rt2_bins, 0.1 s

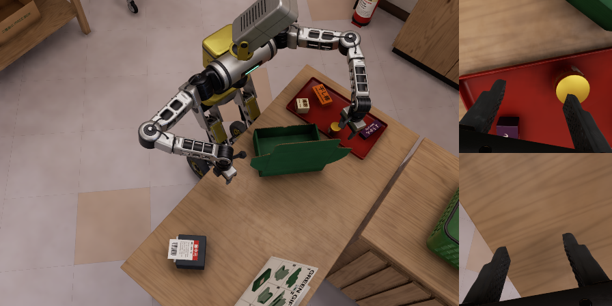R 336 -335 872, 0 0 -100, 100 0 0, 60. L 526 219 912, 0 -1 -100, -97 23 0, 66. Base. Camera 817 -807 2448, -31 32 -90, 65 76 5

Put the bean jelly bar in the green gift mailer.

0 128 128 128 128 128 128 115 134 146 128 129 127 133 110 128 128 128
